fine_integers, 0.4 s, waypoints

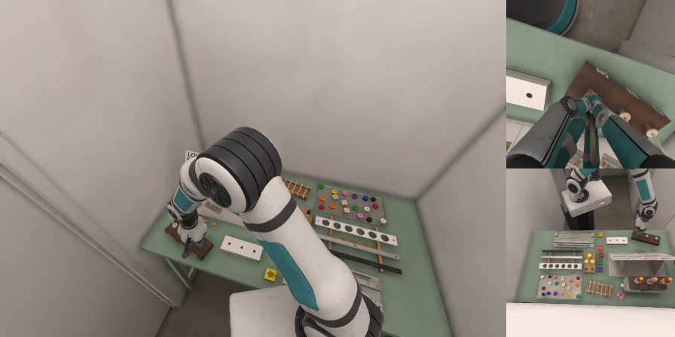R 412 342 88, 1 0 -100, 88 47 1, 1, tips 0 -6 147, 7 0 150, 4 8 150, -4 8 148, -7 0 150. Base. Camera 22 177 878, 69 -10 -72, -14 -99 0
41180,34151,8790,16080,26931,55,53,0,-616,14708,687,-20,15025,392,827,14986,-434,844,14792,-704,-3,15021,0,0,0

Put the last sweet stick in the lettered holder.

41084,34168,8640,16081,26939,41,280,0,-720,14706,877,-75,14967,487,977,14846,-439,950,14795,-865,-74,15025,6,-6,5
